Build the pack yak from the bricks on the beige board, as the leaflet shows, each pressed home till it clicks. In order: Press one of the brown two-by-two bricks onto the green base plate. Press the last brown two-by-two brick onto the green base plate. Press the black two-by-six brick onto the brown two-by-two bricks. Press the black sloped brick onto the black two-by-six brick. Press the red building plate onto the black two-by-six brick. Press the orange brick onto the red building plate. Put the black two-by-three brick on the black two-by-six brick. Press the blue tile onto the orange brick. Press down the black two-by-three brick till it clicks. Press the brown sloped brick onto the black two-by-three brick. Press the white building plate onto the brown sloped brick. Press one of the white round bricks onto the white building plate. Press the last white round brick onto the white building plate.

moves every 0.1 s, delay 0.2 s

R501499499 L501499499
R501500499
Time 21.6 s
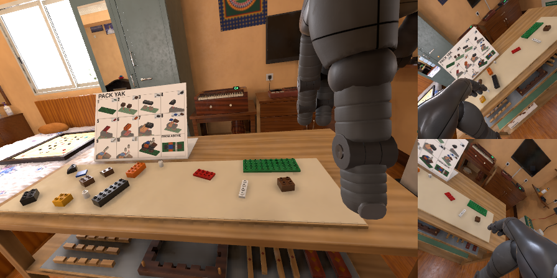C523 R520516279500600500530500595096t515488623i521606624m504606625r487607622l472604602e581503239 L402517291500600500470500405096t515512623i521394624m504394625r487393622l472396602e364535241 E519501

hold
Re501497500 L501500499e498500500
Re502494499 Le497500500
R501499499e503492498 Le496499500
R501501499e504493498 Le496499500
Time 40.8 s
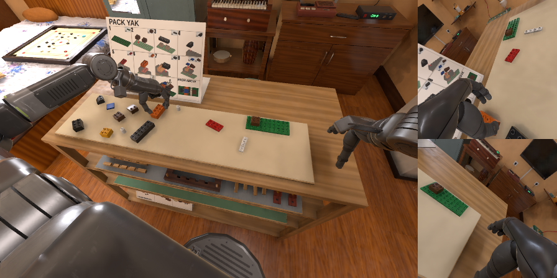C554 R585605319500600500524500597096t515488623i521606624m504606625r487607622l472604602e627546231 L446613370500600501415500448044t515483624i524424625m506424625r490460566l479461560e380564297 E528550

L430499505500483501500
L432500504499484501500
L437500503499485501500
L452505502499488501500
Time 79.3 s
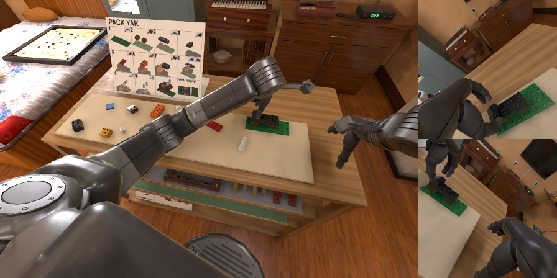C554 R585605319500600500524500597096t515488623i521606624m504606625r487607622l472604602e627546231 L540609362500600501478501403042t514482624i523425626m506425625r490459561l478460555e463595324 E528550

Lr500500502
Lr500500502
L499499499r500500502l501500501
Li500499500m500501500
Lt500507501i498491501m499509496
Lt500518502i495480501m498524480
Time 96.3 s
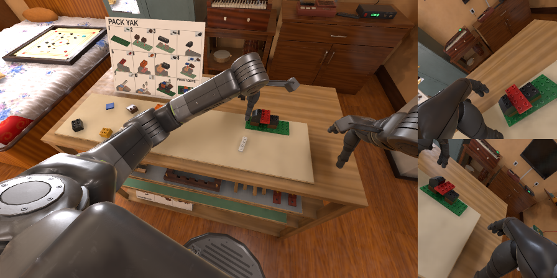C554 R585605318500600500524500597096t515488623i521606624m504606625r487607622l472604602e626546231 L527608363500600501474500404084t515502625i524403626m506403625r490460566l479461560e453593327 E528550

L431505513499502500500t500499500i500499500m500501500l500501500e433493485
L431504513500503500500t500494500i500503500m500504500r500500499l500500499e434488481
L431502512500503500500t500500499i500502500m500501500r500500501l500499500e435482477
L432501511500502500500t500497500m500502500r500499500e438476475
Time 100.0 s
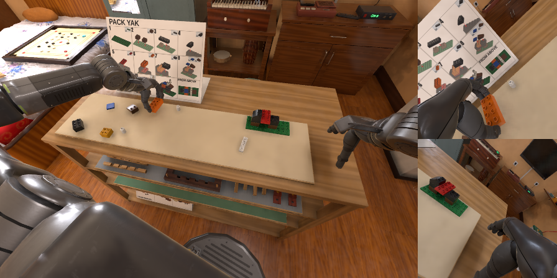C554 R585605319500600500524500597096t515488623i521606624m504606625r487607622l472604602e627546232 L442615380500600500463500407058t515490625i524417625m506418625r491460558l479460553e381554300 E528550

hold
hold
Lt501470495r500499499l500499499
hold
L502498499
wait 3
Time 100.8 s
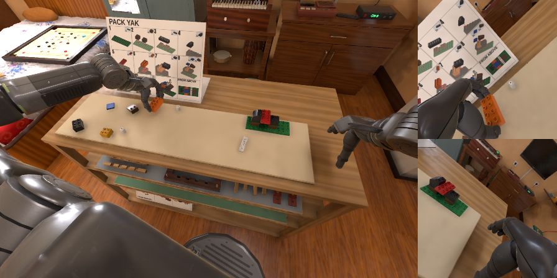C554 R585605319500600500524500597096t515488623i521606624m504606625r487607622l472604602e627546231 L442615380500600500463500407058t515490625i524417625m506418625r490458556l478458551e381554300 E528550

L514497496
L529495493
L546492490500499500500
L557490488500498501500
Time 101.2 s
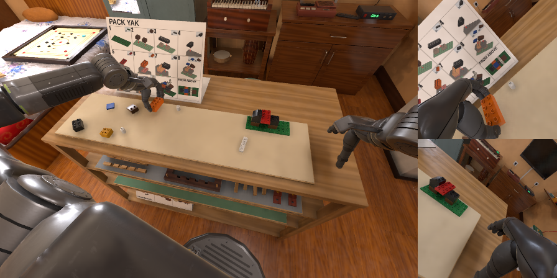C554 R585605319500600500524500597096t515488623i521606624m504606625r487607622l472604602e627546232 L444615380500600500463500407058t515490625i524417625m506418625r490458556l478458551e381556300 E528550

L564490487500497501500
L565490487
L565490485501498500500e550531530
L563489484501498500500
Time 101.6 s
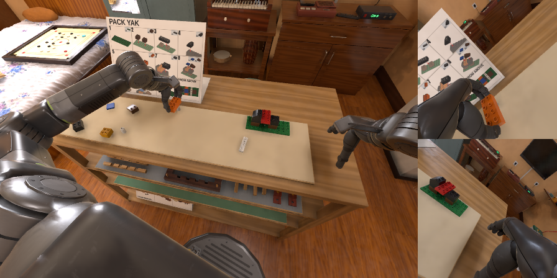C554 R585605319500600500524500597096t515488623i521606624m504606625r487607622l472604602e627546231 L464612376499600500466500406057t515490625i524417625m506418625r490458556l478458551e392577308 E528550

L563489484500498500500
L564489486500498500500
L565489487500498500500
L564489488500498500500
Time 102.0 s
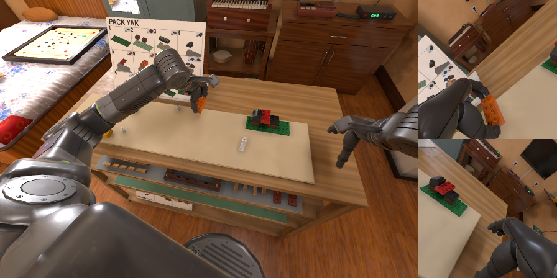C554 R585605319500600500524500597096t515488623i521606624m504606625r487607622l472604602e627546231 L490608370499600500468500405057t515490625i524417625m506418625r490458556l478458551e413588319 E528550

L564489488500498501500
L564489487501498501500
L563488486501498500500
L560489486e559489504
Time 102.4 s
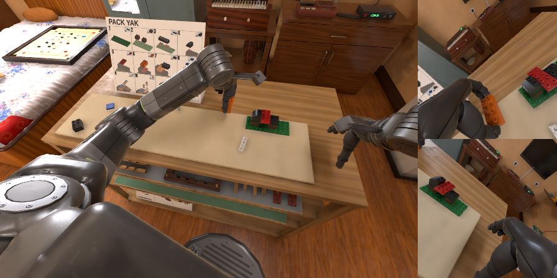C554 R585605319500600500524500597096t515488623i521606624m504606625r487607622l472604602e627546231 L515604366499600500471499404057t515490625i524417625m506418625r490458556l478458551e439591327 E528550

L549493490500499500500
L538499494500499500500
L525509497
L516517497500499499500
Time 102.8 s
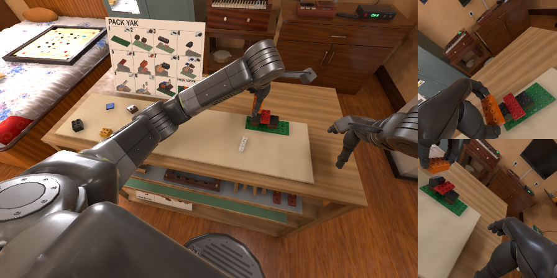C554 R585605319500600500524500597096t515488623i521606624m504606625r487607622l472604602e626546231 L539601361498600500473500404057t515490625i524417625m506418625r490458556l478458551e462587329 E528550

L507522498
L503521498
L499513499
hold
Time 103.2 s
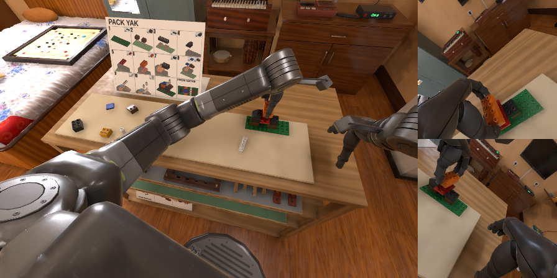C554 R585605319500600500524500597096t515488623i521606624m504606625r487607622l472604602e626546231 L547606360498600500475499403057t515490625i524417625m506418625r490458556l478458551e468589327 E528550

hold
L499499499
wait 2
Lt500470495r500499499
L498499500
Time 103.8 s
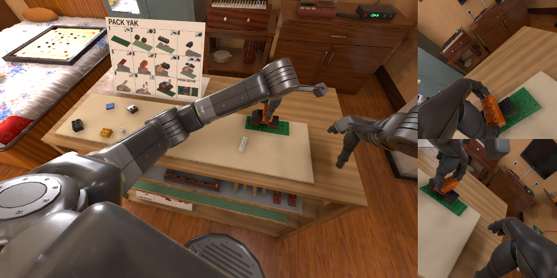C554 R585605319500600500524500597096t515488623i521606624m504606625r487607622l472604602e626546231 L547610360498600500475500403057t515490625i524417625m506418625r490458556l478458551e468591326 E528550

hold
hold
hold
L498500500501499500500
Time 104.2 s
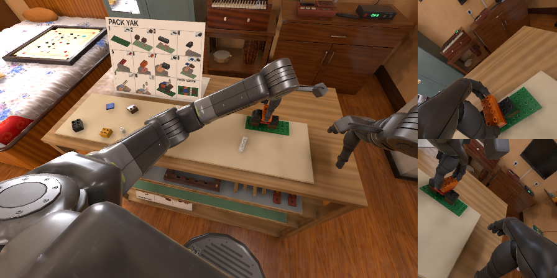C554 R585605319500600500524500597096t515488623i521606624m504606625r487607622l472604602e626546231 L547610360498600500475500403057t514490624i524417625m506417625r490457556l478458551e467591326 E528550

L497500501501498500500
L497500501
L498500500
L499502500
L499503500
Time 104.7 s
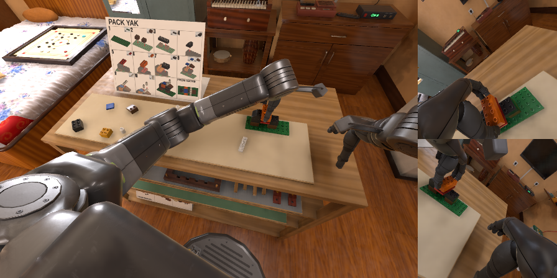C554 R585605319500600500524500597096t515488623i521606624m504606625r487607622l472604602e626546231 L546610360498600501476500403057t514490624i524417625m506417625r490457556l478458551e467591326 E528550

L499503500
L499504500
Lt503470495i499514499
L499504500
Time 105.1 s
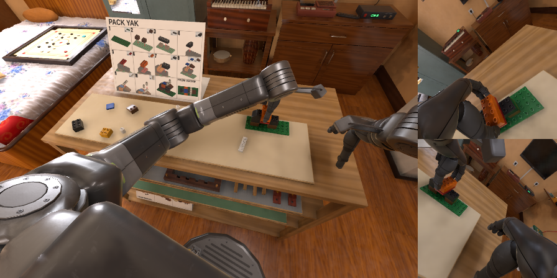C554 R585605319500600500524500597096t515488623i521606624m504606625r487607622l472604602e627546232 L546611361499600501476501403057t514490624i524418625m506418625r490457556l478458551e467592326 E528550

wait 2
L499502500t501484499i500507500m500508499
L499501500t500499500i500499500m500500501
Lt500501500m500499500
L499501499t500501500i500498500m500498500
Lt500501500i500498500m500498500
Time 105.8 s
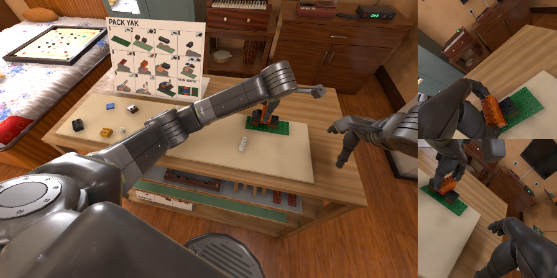C554 R585605319500600500524500597096t515488623i521606624m504606625r487607622l472604602e627546232 L546611361499600501476500403059t514492624i524417625m506417626r490457556l478458551e467592326 E528550

L498497499t500502500i500497500m500497500
L498493497t501506500i500493500m500493500r500501504l501502502
L498488496500500499500t501504500i500494500m500494500l500501502
L498485495r500502507l500501504
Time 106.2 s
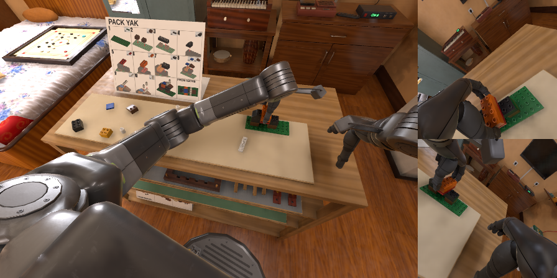C554 R585605319500600500524500597096t515488623i521606624m504606625r487607622l472604602e626546231 L546612360498600501476500403064t514494624i524415625m506415626r490457556l478458551e467592325 E528550

L498485495500500499500t500497500i500503500m500504500r500502508l501502507
L499488497t500491500i500510500m500510500r500501506
L499492498t500488500i500512500m500512500
Lt500489500i500512500m500512500
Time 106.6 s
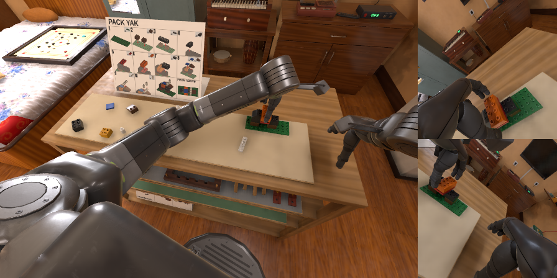C554 R585605319500600500524500597096t515488623i521606624m504606625r487607622l472604602e626546231 L546607359499600501476501403072t515497624i524410625m506410626r490460563l478460555e467591326 E528550

Lt500490500i500512500m500513500
Lt500490500i500512500m500513500
Lt500490500i500512500m500511500
Lt500490500i500506500m500506499
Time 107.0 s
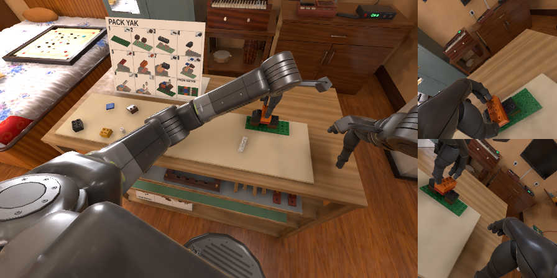C554 R585605319500600500524500597096t515488623i521606624m504606625r487607622l472604602e626546231 L546605359499600501476500403044t515484625i524425626m506425626r490460566l479461559e468590326 E528550

L499500500t500500499i500501500
L499504500t501493498i499505499m500505498r500500499l500500499
L499509500t500498500i500502500m500501500r499500500l500500501
L499511499r499500500e496503499
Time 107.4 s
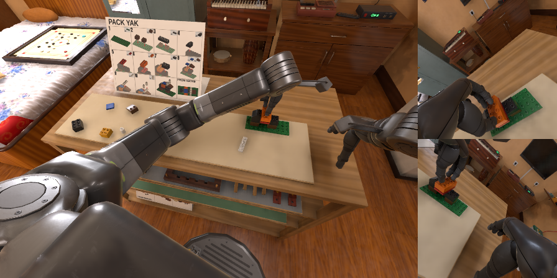C554 R585605319500600500524500597096t515488623i521606624m504606625r487607622l472604602e626546231 L546605359499600501476500403023t515474624i524435626m506436625r490460566l479461559e468590326 E528550

L499512499t500498501r500500501l500500501
L499517499t500493498i500503499m500503499r500500499l500500499
L498520499t501486496i499506498m500506498r501500497l501500497
L498519499t502485495m500506498r500500497
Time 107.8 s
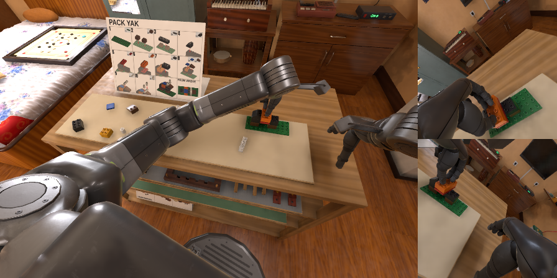C554 R585605319500600500524500597096t515488623i521606624m504606625r487607622l472604602e627546232 L546607359500600502476502403018t515471624i523438625m506438625r490460566l479461560e467590327 E528550

Lt502488497m500503499r500500497l501499497
Lt500508503i501493503m500494502r500500502l500500502
Lt500511504i502491504r500500502l500500502
Lt500511503i502489504m500492503
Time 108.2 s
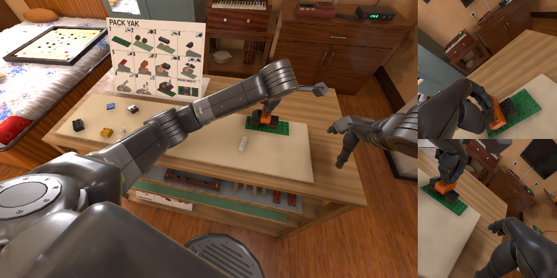C554 R585606319500600500524500597096t515488623i521606624m504606625r487607622l472604602e627546232 L547608360501600502476503403001t515460621i522444622m506444623r490460563l479461557e467591327 E528550

L497511499t500506502i502488505m501492504r500500501l500500501
L497502499t500507502i503487505m501491504
L497495500t501507502i503486505m501491504
L498489500t501508502i502486504m500492503
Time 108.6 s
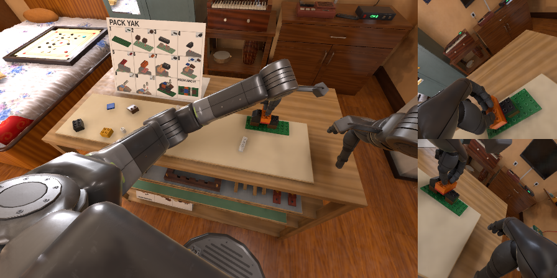C554 R585605319500600500524500597096t515488623i521606624m504606625r487607622l472604602e627546232 L547608360501600503476503403009t514466623i523443623m506441623r490460565l479461559e467591327 E528550

L491488500499501500500t500505500i501488501m500493501
L478491499500503500500t500508499i499495498m500493498
L460497500500505500500t500510499i499496497m500492498
L445501502500507500500i499498498m500495499e444506502
